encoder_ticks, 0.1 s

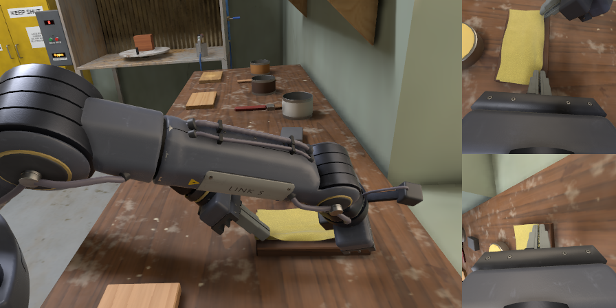R joints 48 46 18 57 0 38 6, 624 -578 42, 62 3 -78, -62 -59 -52, 2. L joints -54 93 12 25 -42 40 26, 508 -447 42, 48 -50 -73, -72 -69 0, 2. Torso joints 505. Camera 167 -779 430, 59 68 -44, 73 -68 -7
2590,2574,2250,2697,2048,2477,2118,2,1436,3101,2189,2332,1570,2499,2345,2,505

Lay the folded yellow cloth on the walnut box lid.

2589,2572,2249,2695,2048,2481,2119,14,1435,3101,2190,2329,1572,2503,2343,14,505
